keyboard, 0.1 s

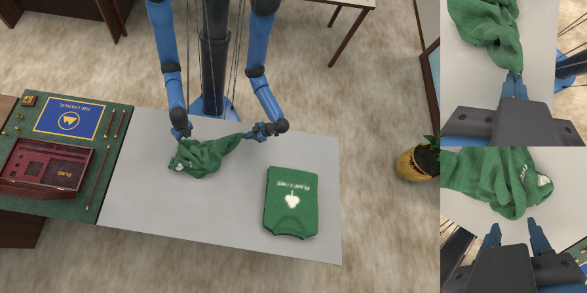R -132 1185 538, 2 100 -1, -72 1 -69, 50. L 197 1255 584, -63 77 9, 14 0 99, 4. Base. Camera 1396, 4 92 38, 100 -4 0

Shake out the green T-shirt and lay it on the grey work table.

R> a13 f3 s1 k1 q3 l1 x14 L> x4
